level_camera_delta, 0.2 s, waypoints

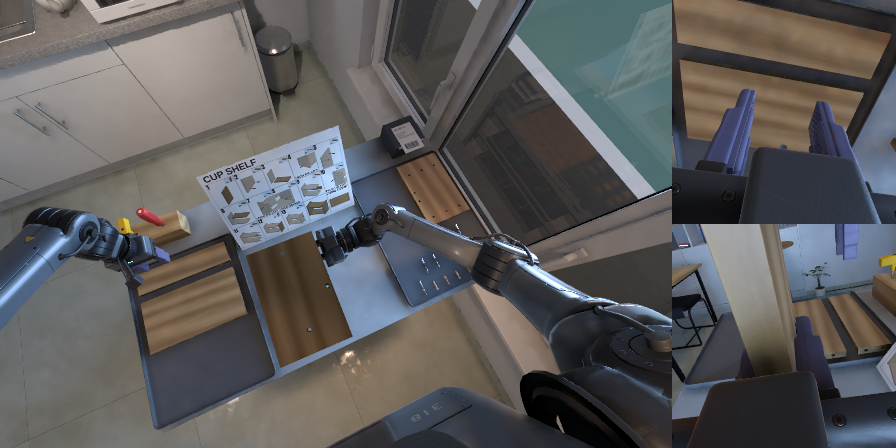R -106 753 161, -93 -2 -37, -37 -1 93, 20. L -489 770 159, 0 100 0, 92 0 40, 47. Base. Camera 960, 0 94 33, 100 0 0

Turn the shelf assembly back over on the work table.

R499500500500500500480 L520497497513511494500 B501500500
